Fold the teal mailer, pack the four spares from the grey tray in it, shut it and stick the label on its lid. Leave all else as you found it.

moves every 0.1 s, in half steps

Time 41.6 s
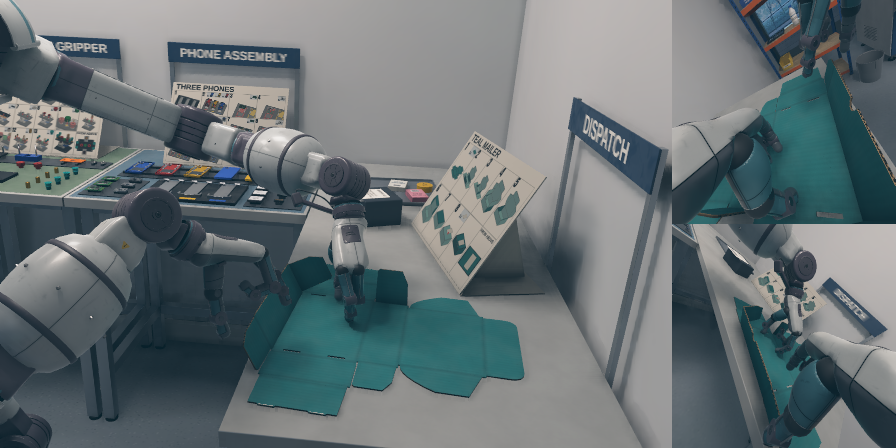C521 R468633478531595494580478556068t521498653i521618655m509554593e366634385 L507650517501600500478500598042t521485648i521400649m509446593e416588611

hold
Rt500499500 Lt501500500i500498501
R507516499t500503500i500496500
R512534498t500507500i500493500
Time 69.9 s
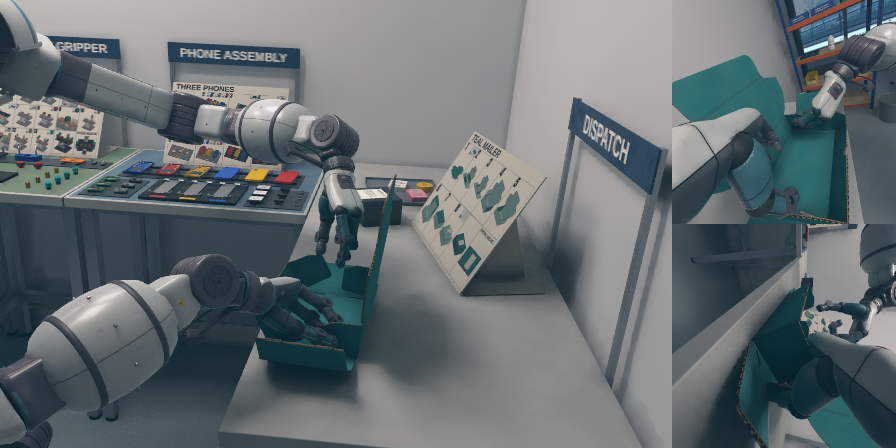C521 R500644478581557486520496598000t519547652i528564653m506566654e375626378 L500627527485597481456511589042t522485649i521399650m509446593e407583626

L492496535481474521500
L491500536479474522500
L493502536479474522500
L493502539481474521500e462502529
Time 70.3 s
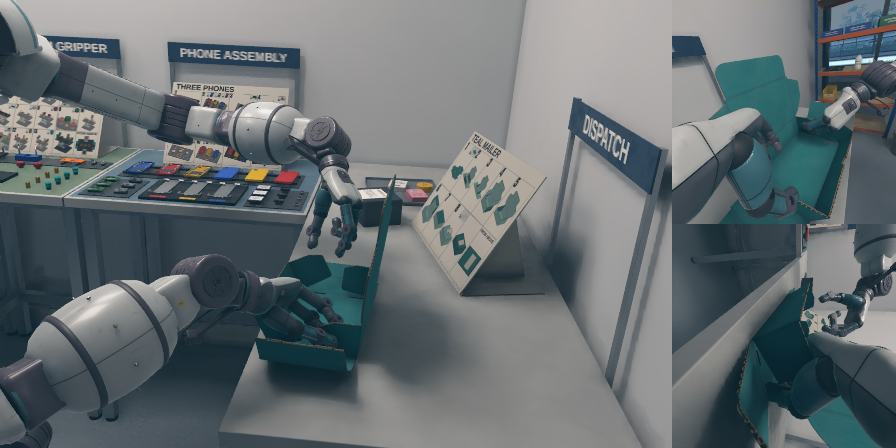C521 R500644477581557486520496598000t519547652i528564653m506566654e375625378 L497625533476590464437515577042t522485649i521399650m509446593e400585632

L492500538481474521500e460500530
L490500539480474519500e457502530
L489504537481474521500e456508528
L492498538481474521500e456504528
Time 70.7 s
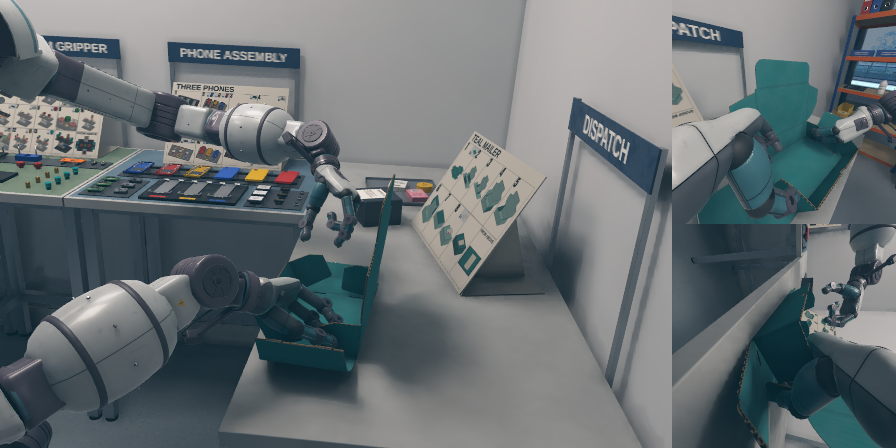C521 R499644477581557486520496598000t519547652i528564653m506566654e375625378 L495624541472580446422514561042t522485649i521399650m509446593e391585638

L491502536481474521500e456502528
L492500535480474519500
L491502533480474519500
L491504533480474519500
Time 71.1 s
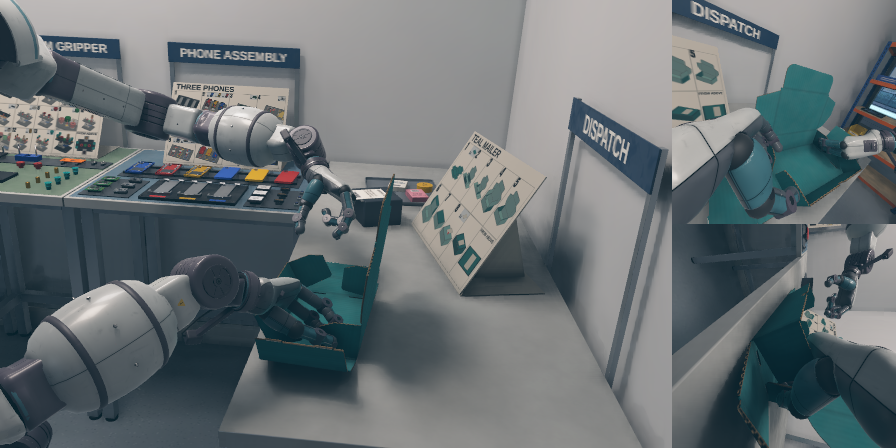C521 R499644477581557486520496598000t519547652i528564653m506566654e375625378 L493623549474565428409508540042t522485649i521399650m509446593e382585644

L492510532481474521500
L497522525481474521500
L507538515481476518500
L525564493487484513500
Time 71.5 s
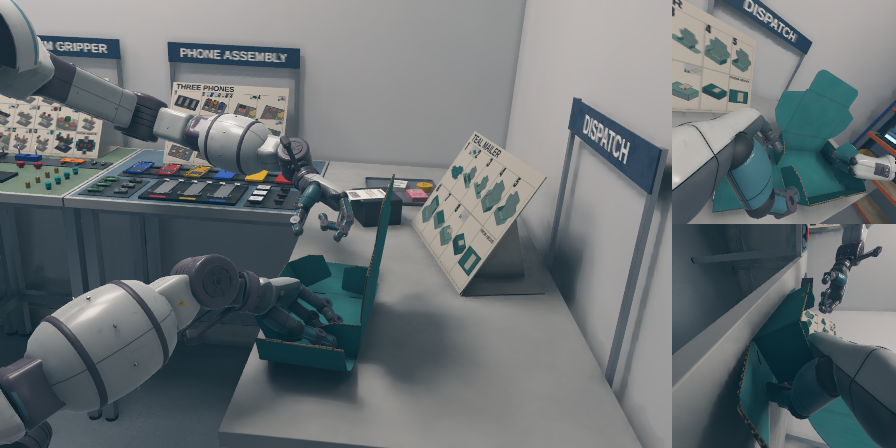C521 R499644478581557486520496598000t519547652i528564653m506566654e375625378 L494628553480551416403499523042t522485649i521399650m509446593e374587647

L537578475e527544463
L525556477498498501500
hold
hold
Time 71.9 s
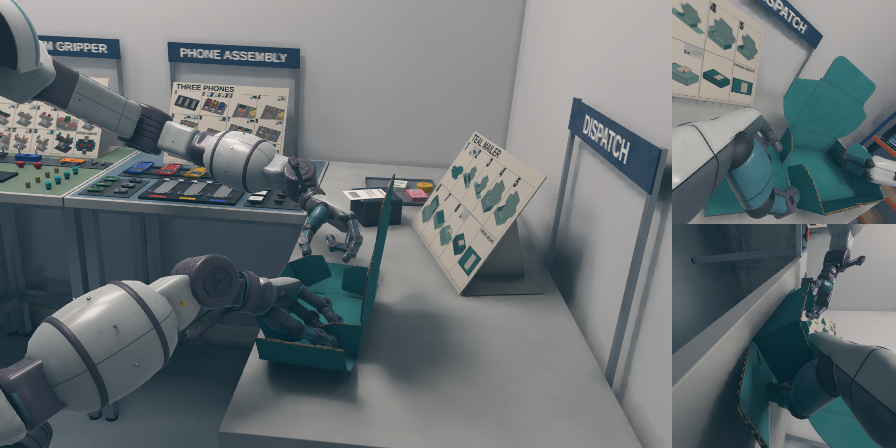C521 R499644478581557486520496598000t519547652i528564653m506566654e375626378 L498637549481549415402498521042t522485649i521399650m509446593e378594641

hold
hold
hold
hold
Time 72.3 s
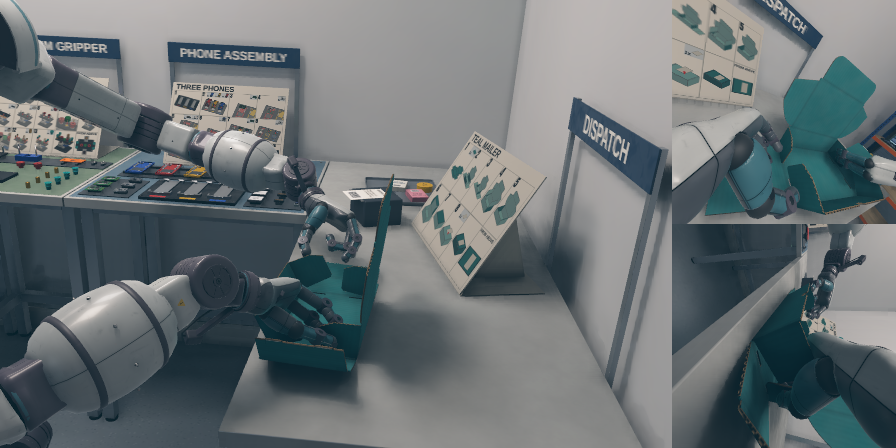C521 R499644478581557486520496598000t519547652i528564653m506566654e375626378 L498637550481550415402498521042t522485649i521399650m509446593e378593641

L500500497
hold
hold
Li502501501m500503499
Lt503507504i505498502m499502504
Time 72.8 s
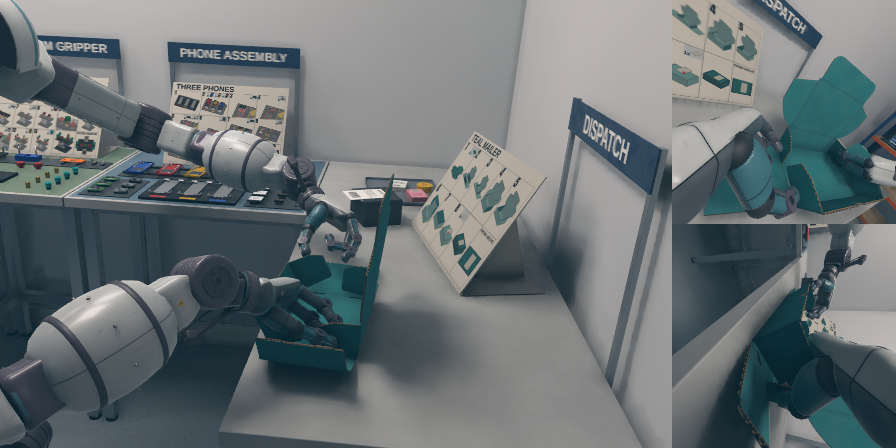C521 R499644478581557486520496598000t519547652i528564653m506566654e375626378 L498636549481550415402498521042t522485649i522399650m509446593e378593642

Lt503505505i505494502m499497508
Lt502512502i505486500m499497508
Lt501517500i506486500m500497508
Lt501518499i506486499m500496508
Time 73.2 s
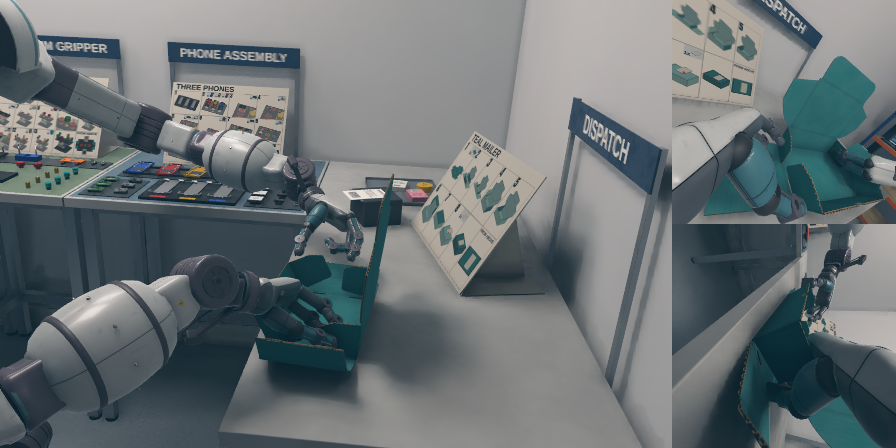C521 R499644478581557486520496598000t519547652i528564653m506566654e375626378 L498636549481550415402498521068t525502653i530384651m508444604e378593642

Lt501514499i504486498m500496508
Lt499512498i502486497m500495508
Lt498512497i501486496m500495508
Lt498511497i501486496m499494508
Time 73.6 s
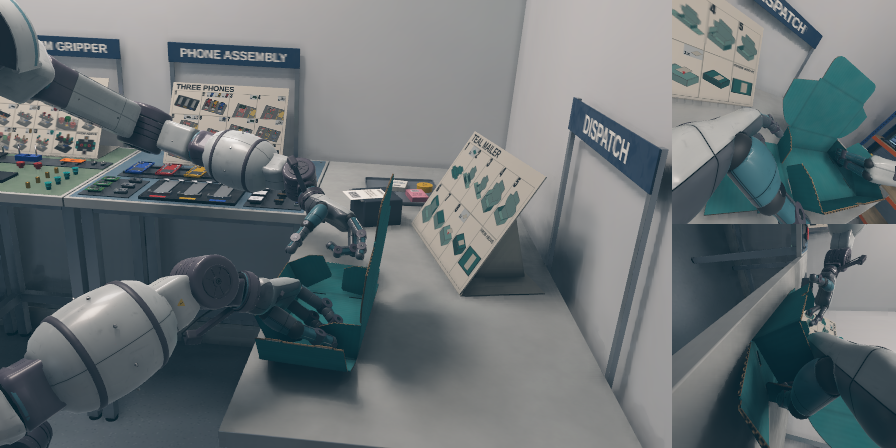C521 R499644478581557486520496598000t519547652i528564653m506566654e375626378 L497636549481550415402498521097t524519650i533366647m508438615e378593641

Lt499511496i501487495m499494507
Lt499511495i501487494m498493507
Rt505523491m501490496 Lt499509495i501487493m499493507
Li501487493m500492507
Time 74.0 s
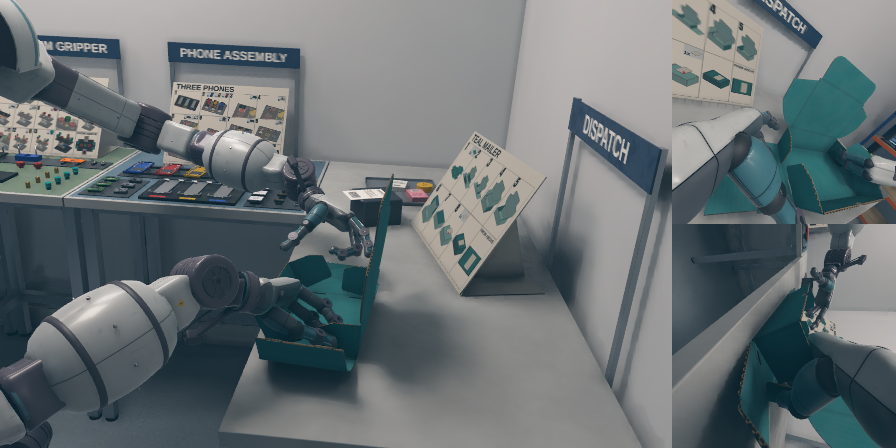C521 R499644478581557486520496598000t519547652i528564653m506566654e375626378 L497636549481550415402498521119t523532644i535348640m506429625e378593641

Lt500502499i501488492m500492506
Li501488491m501491506
L500500500i501489491m501491506
Li501489491m501490505
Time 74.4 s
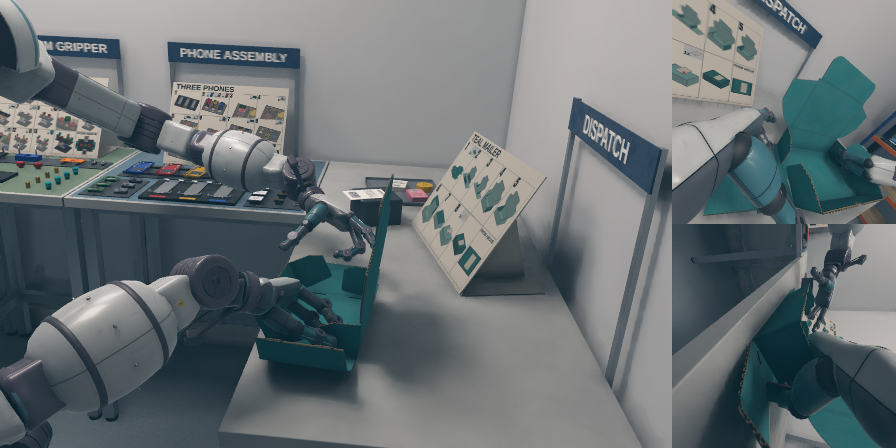C521 R499644478581557486520496598000t519547652i528564653m506566654e375626378 L497636549481550415402498521119t523532644i536332628m507417633e378593642

Li501492492m500490505
Li501493494m500489504
Li501495495m500489504
L503502497m500492503
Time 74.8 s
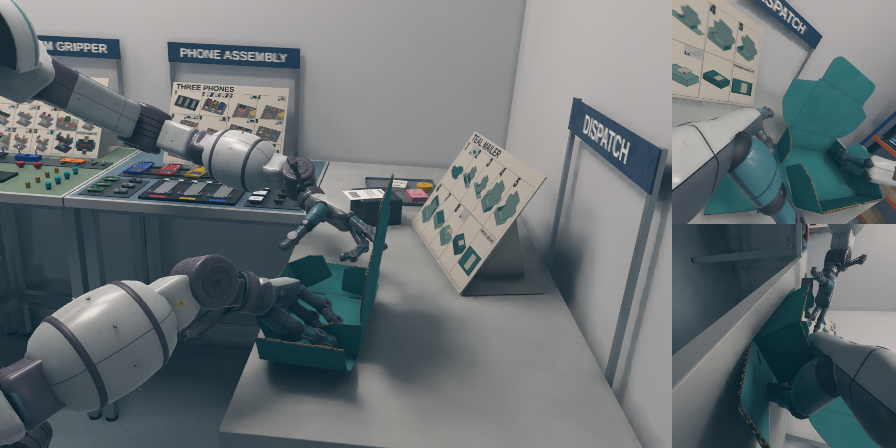C521 R499644478581557486520496598000t519547652i528564653m506566654e375626378 L497636549481550415402498521119t523532645i537323620m507403639e378593642

L508504491m500492502
L510506487500502500500m500491502
L511508486m500491502
L513508487m500491501
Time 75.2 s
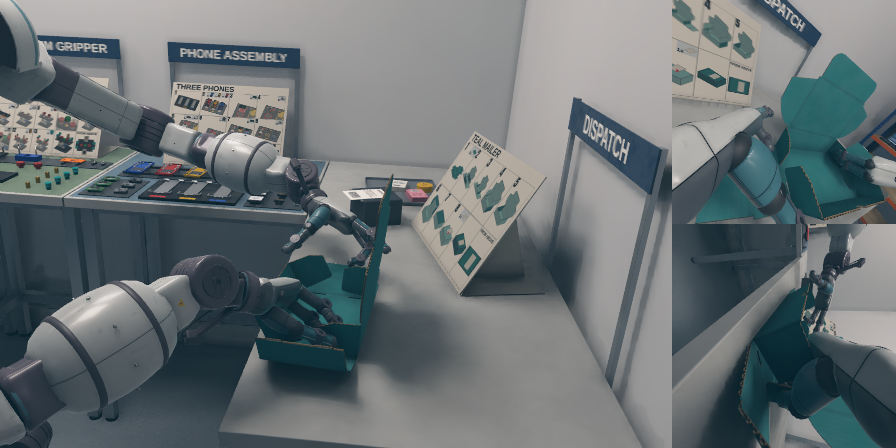C521 R499644478581557486520496598000t519547652i528564653m506566654e375626378 L499637547480550415402498522119t523531645i538323619m507392641e380595640

L513506487m500491501
L513506487500502500500m500491501
L511506486m500491500
L511506486m500491500
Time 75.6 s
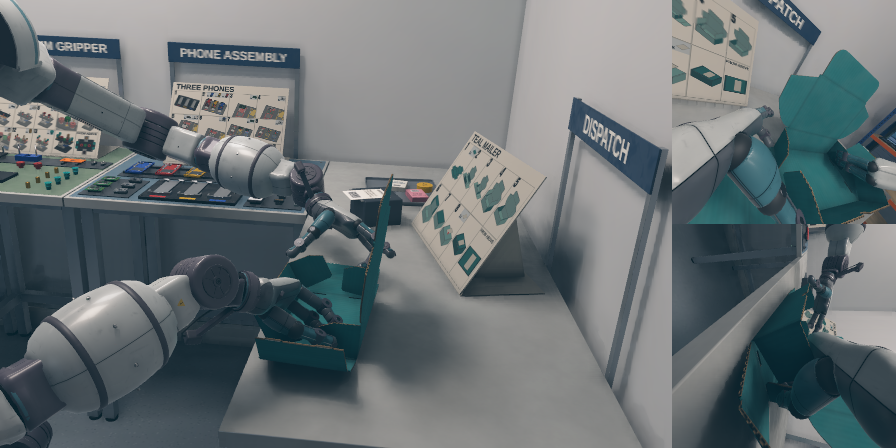C521 R499644478581557486520496598000t519547652i528564653m506566654e375626378 L501638544479550416403498523119t523532645i538323619m507380642e382596637

L510506487m500491500
L508506488m500491499
Lm500491499
L502502499m500491499
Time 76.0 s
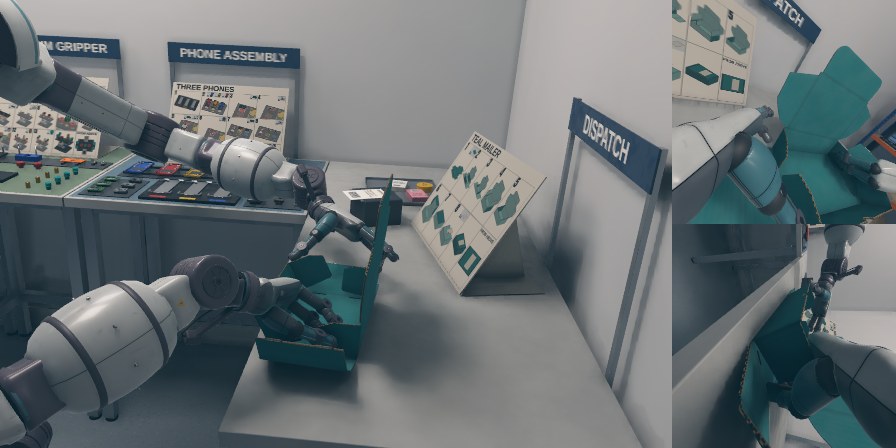C521 R499644478581557486520496598000t519547652i528564653m506566654e375626378 L503639542479550416403498523119t523532644i538323619m507368641e384597635

Lm500491498
L500502500500502500500m500492499
Lm500494499
Lm500496500
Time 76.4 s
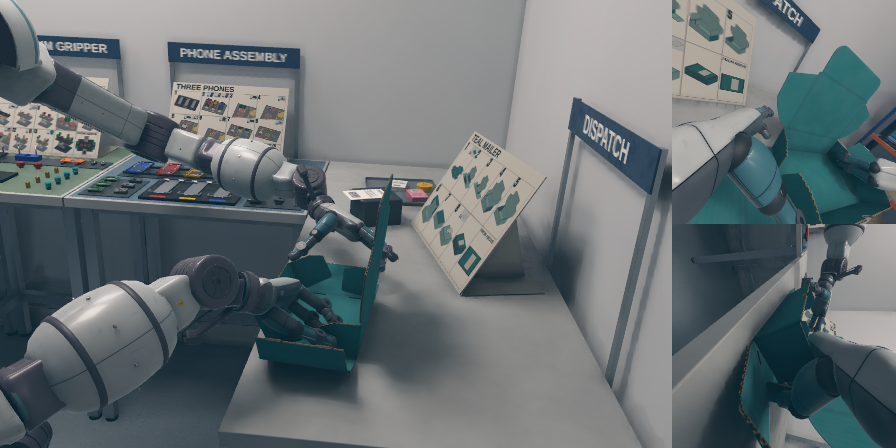C521 R499644478581557486520496598000t519547652i528564653m506566654e375626378 L502639542479550416403498524119t523532644i538323619m507359640e384597635

Lm500496500
Lm500497501
L501504494m500497501
L499510483m500497501
L496516473m500497500
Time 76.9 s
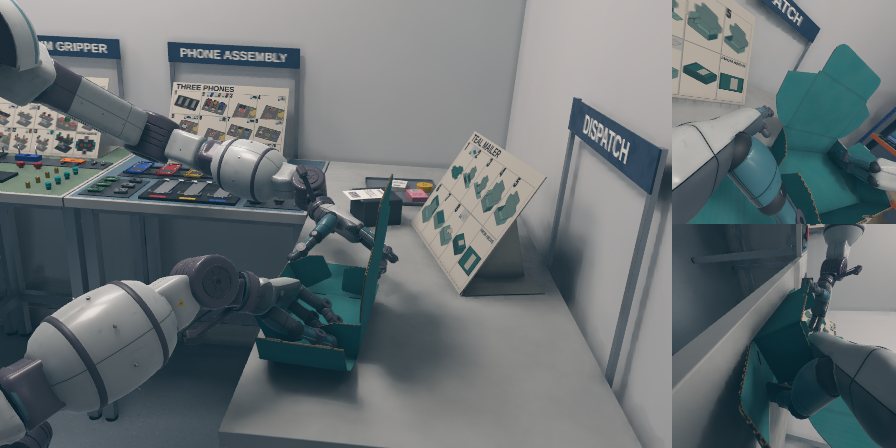C521 R499644478581557486520496598000t519547652i528564653m506566654e375626378 L502640541479550416403498524119t523532644i538323619m507353641e384598635

L494518471m500496500
L494516471
L496516473m500497500e505500496
L494518474m500497500e505500496
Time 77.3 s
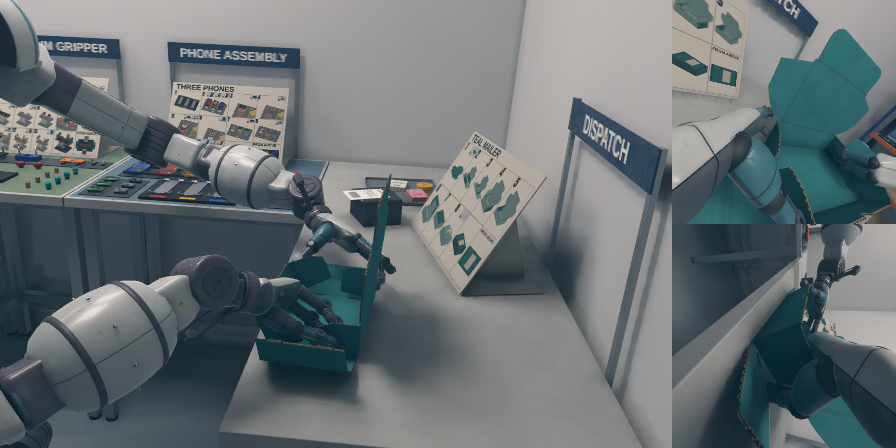C521 R499644477581557486520496598000t519547652i528564653m506565654e375626378 L501643535479550416403498524119t523532644i538323619m507349641e385599633

L494518474t500502499m500497500e502506493
L495516475t500502498m500498501e502510490
L505510483t501501499e507506489
L508506491t501499500m500498501e506504492
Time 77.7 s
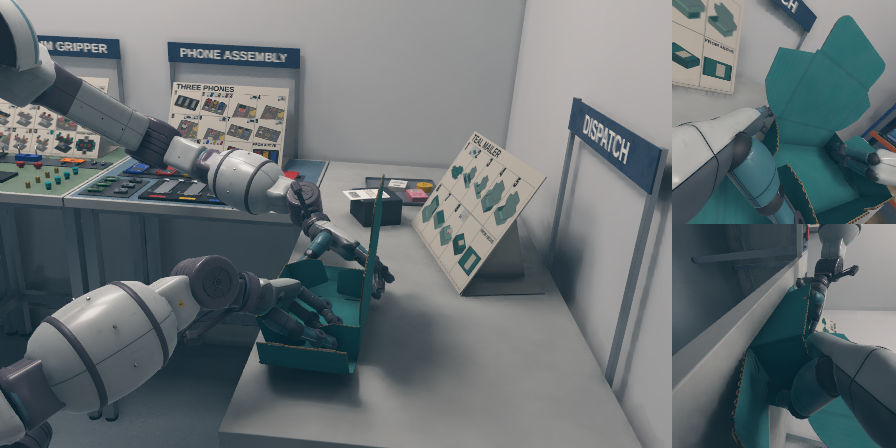C521 R499644477581557486520496598000t519547652i528565653m506565654e375626378 L500646530478550416403498524119t522536641i538323619m506345642e386601631

L506504495t501495503m500497500e503502497
Lt503495503m500496499e500502500
Lt503494503m500496499
Lt503493503m500496499
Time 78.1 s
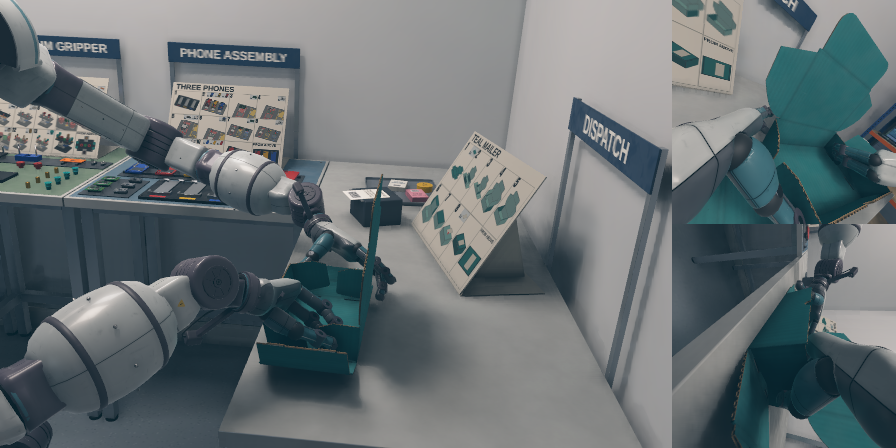C521 R499645477581557486520496598000t519547652i528565653m506565654e375626378 L501646530478550416403498524119t524534643i538323619m506342641e387601631

Lt503494503m500496499
Lt504496502m500496499
Lt504499501m500497499
Lt505500500m500501502
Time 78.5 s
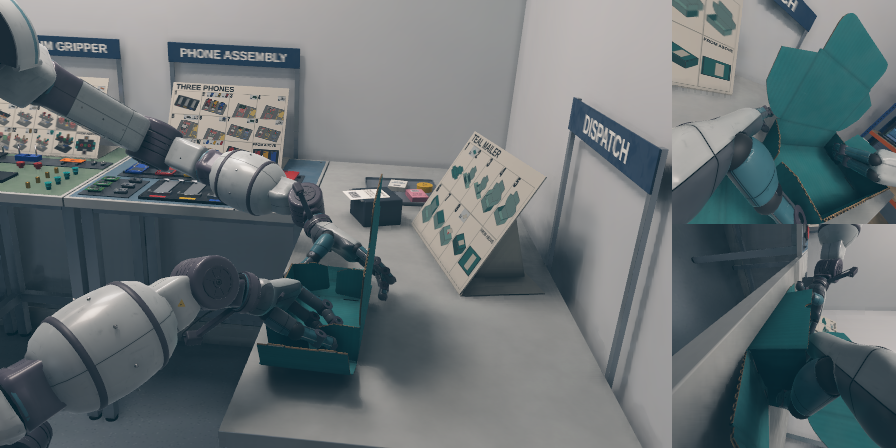C521 R500644477581557486520496598000t519547652i528565653m506565654e375626378 L501646530478550416403498524119t526532643i538323619m506336640e387601631

Lt506508495m500498500
R500508500501500502500 L500502497501498502500m500496499
L502502499t503507495m500495498
Lt500504498m500496498
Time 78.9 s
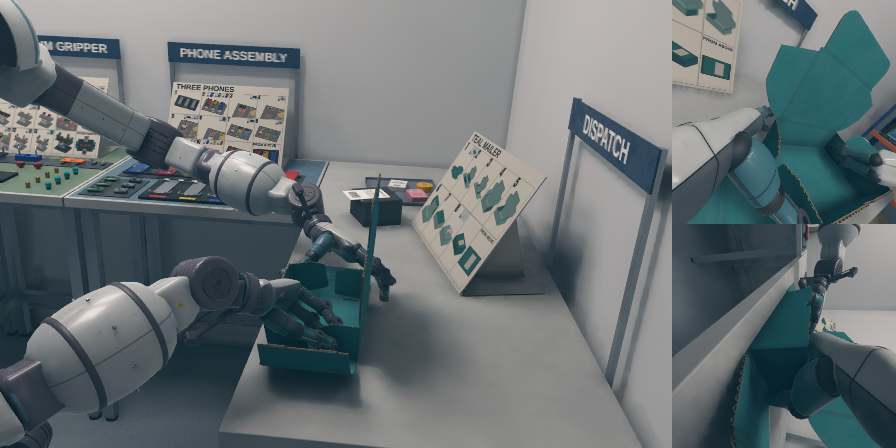C521 R499645477581557486520495598000t519547652i528565653m506565654e375626378 L501646530478550416403498524119t531540638i538323619m506332639e387601631

R501506502 Lt499502499m500496498
Lt499500500m500496498
Lt496497502
Rt504523492m501490495 Lt493496503m500497499
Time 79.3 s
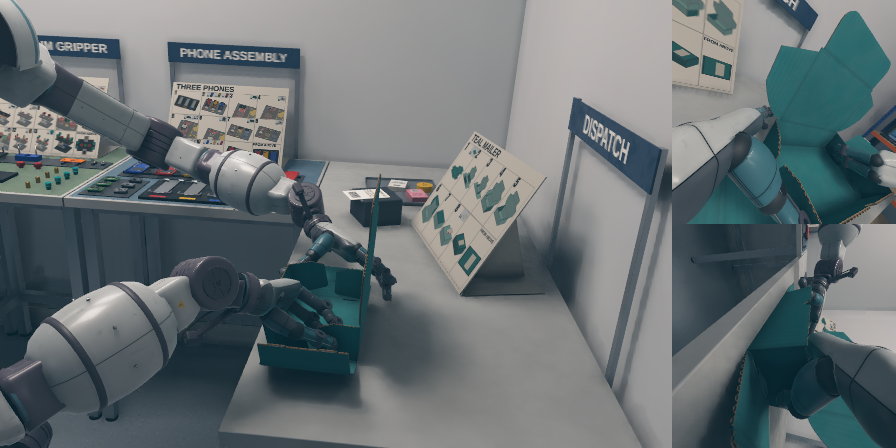C521 R500645477581557486520496598000t519547652i528565653m506565654e375626378 L501646530479550416403498524119t529541638i538323619m506328637e387601631

Lt493496503m500497499
Lt495497502m500497499
Lm500497498
Lm500497498
Lm500497498
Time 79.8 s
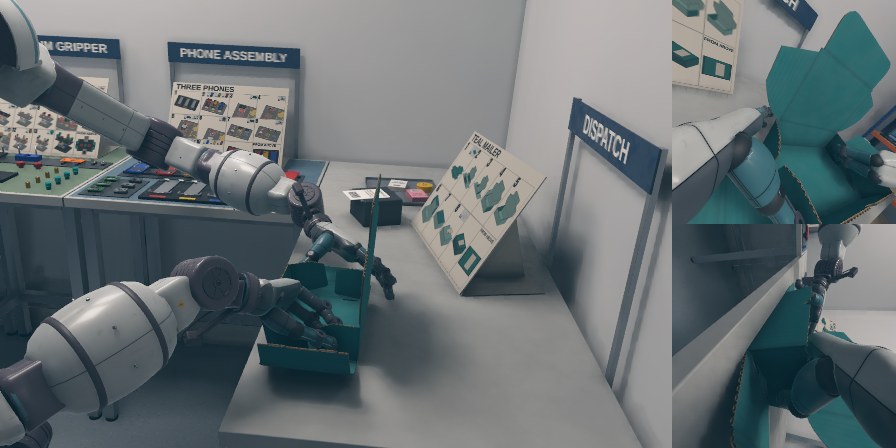C521 R500644477581557486520495598000t519547652i528565653m507565654e375626378 L501646530479550416403498524119t522537641i538323619m506322635e387600631

L495502504500496500500m500497499
L486502511500492500500m500497499
L477502516500488500500m500497498
L475502517500486500500t499499500m500496497
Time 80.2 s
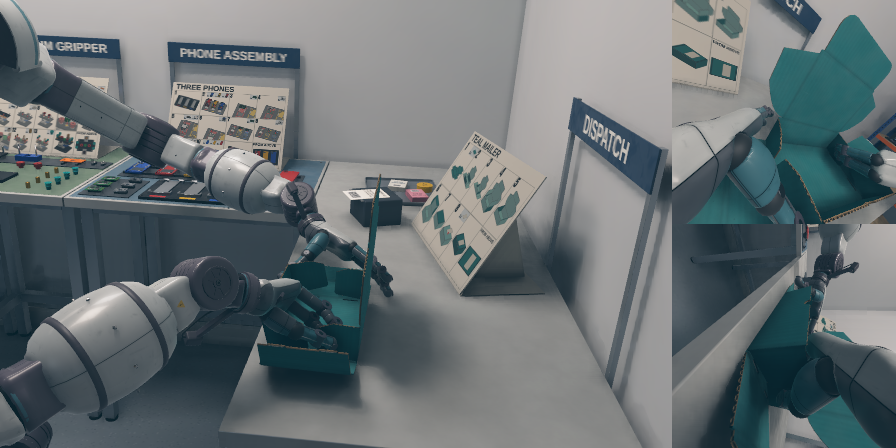C521 R500644477581557486520495598000t519548652i528565653m507565654e375626378 L499646531482550415402498520119t522536641i538323619m506319633e383599635

L479504506500484500500m500496496
L484506493500482500500m500496497
L492504484t501500500m500497497
L506500479500500500500t502501500m500497498
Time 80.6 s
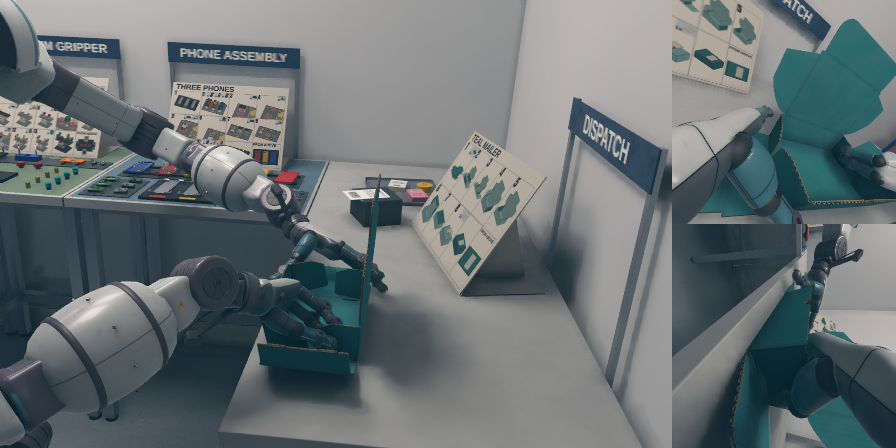C521 R499644477581557486520495598000t519547652i528565653m507565654e375626378 L495647531493550414400498507119t521536641i538323619m506313628e379596639

L518502478500508500500m500498498
L522504480500514500500t499500500
L517502486500512500500t496500500
L511500491500506500500
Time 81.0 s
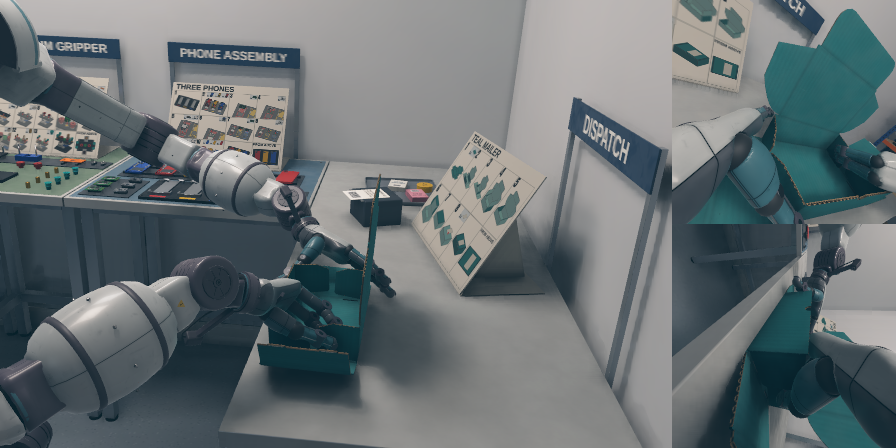C521 R500645477581557486520496598000t519547652i528565653m507565654e375626378 L498647527486550415401498515119t521536641i538323619m506311626e383600634

Lt497501499
Lt495500499
Lt496500499i500501502m500501501
Lt501500501i498503504m500508508
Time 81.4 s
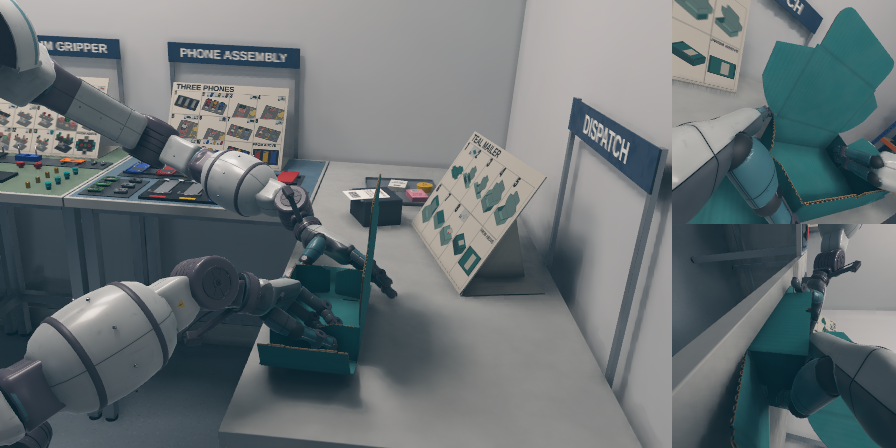C521 R500645477581557486520496598000t519547652i528565653m507565654e375626378 L498647527485550415401498516119t516536640i538323619m506311627e384600634

Lt504500501i496503504m499508508
Lt504500501i496505505m499509508
Lt504492504i497505505m499509508
Lt504483507i498505505m500509507
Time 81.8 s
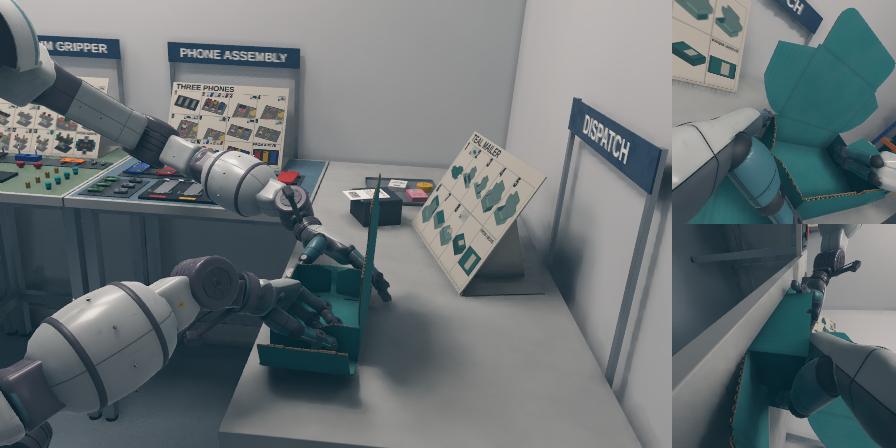C521 R500645477581557486520496598000t519548652i528565653m507565654e375626378 L498647527485550415401498516119t519531644i534328625m505321636e384600634

Lm500509507
Lt503488505i499503503m500510507
Li500503503m500510506
Li501503503m500510506
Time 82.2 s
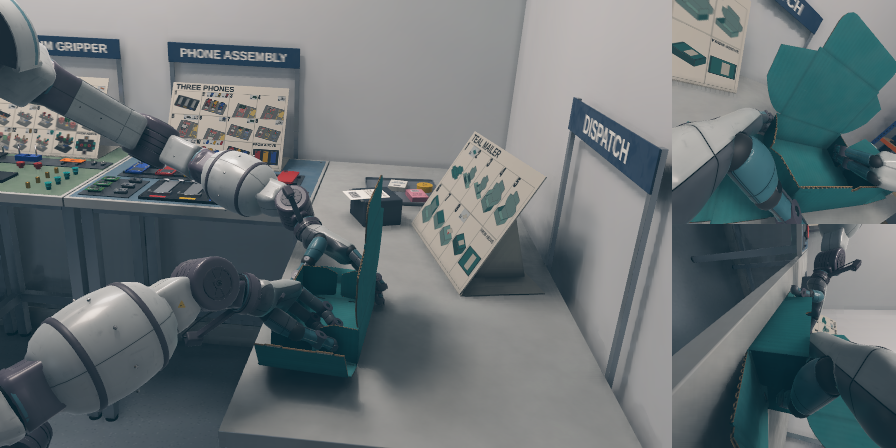C521 R500645477581557485521496598000t519547652i528566654m507564654e375626378 L499647528485550415401498516119t520519650i532331629m505335646e384600634

Li501503503m500510506
Li501502502m500510505
L499502496
Rt503522492m500492496
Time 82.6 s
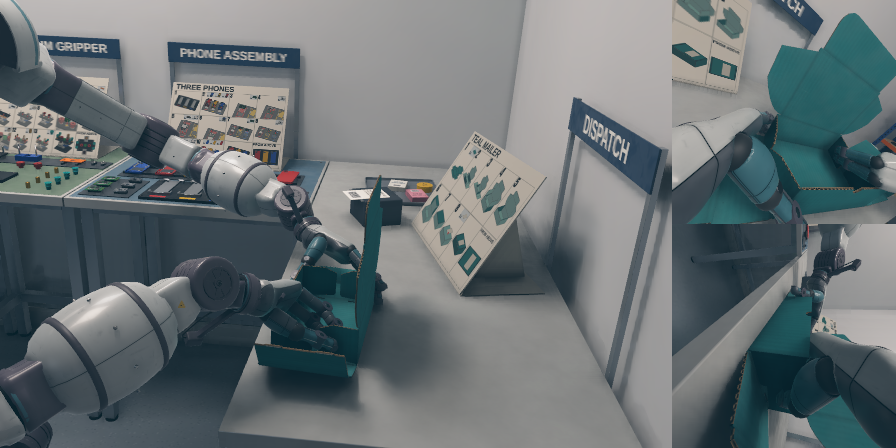C521 R500645477581557485521496598000t519547652i528566654m507564654e375626378 L499647528486550414401499515119t520520649i532333631m505338648e383600634

Rt501511496i501493497m500496498
Rt500499500i500501500m500499500
Rm500501500
hold
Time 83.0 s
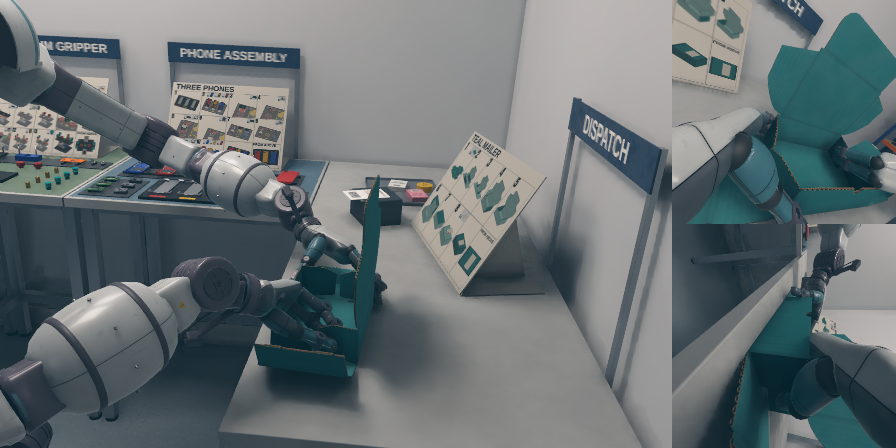C521 R500645477581557486520495598001t519545653i528567654m507565654e375626378 L499647527486550414401499515119t521520649i533333631m505339648e383600634

Rt501500500i500501500m500501500
Rt501499500i500501500m500502500
Rt501495500i500505500m500506500
Rt502491500i500509500m500512500
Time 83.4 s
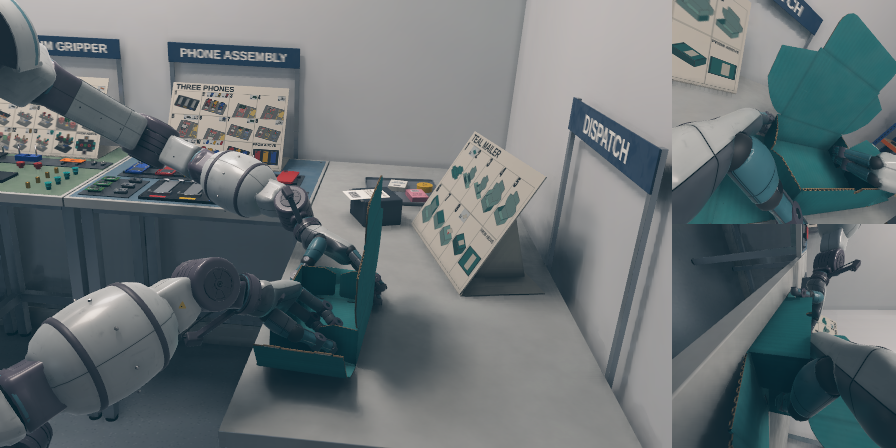C521 R500645477581558486520495598008t520542653i528571654m507570654e375626378 L499647527486550414401499515119t521520649i533333631m506339648e383600634

Rt502488500i501512501m499514501
Rt501489500i501513500m499513500
Rt500490500i501512500m499512500
Rt500492500i501509500m500509500
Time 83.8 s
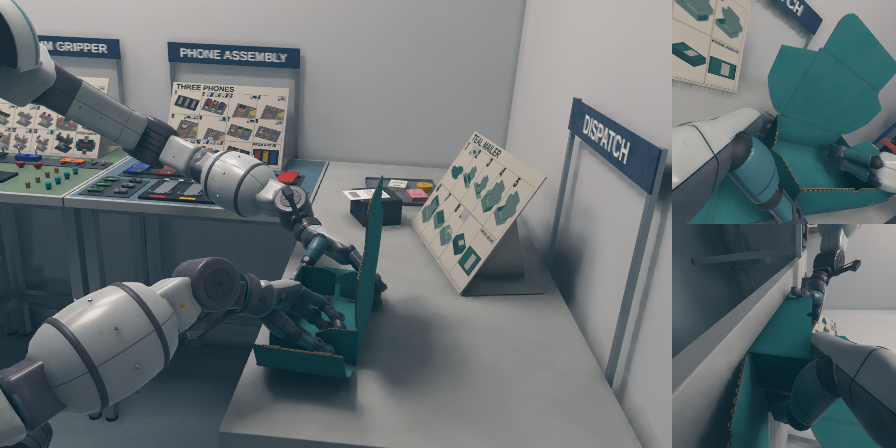C521 R500645477581558486520495598039t521528653i530587654m506587654e375626378 L499647527486550414401499515119t521520649i533333631m506339648e383600634

hold
Rt500499500
Ri500501500
hold
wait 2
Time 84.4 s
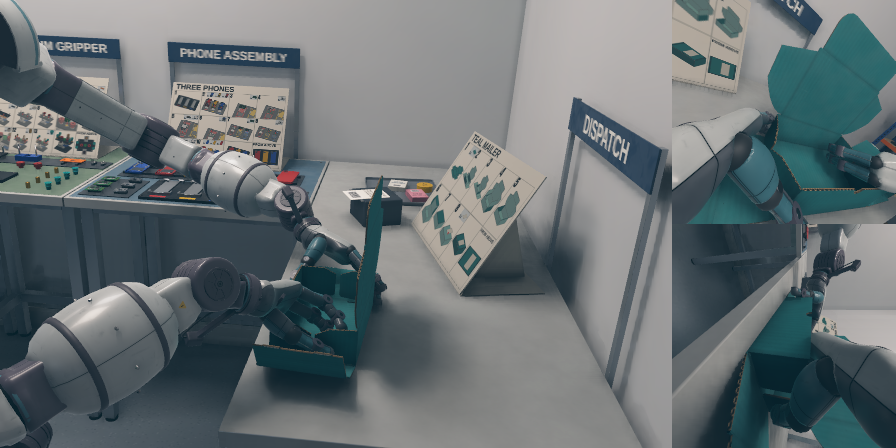C521 R500645477581558486520495598045t521525653i530590654m506590654e375626378 L499647527486550415401499515119t521520649i533333631m506339648e383600634

R478482502
R447454507
R440426505
R453410497
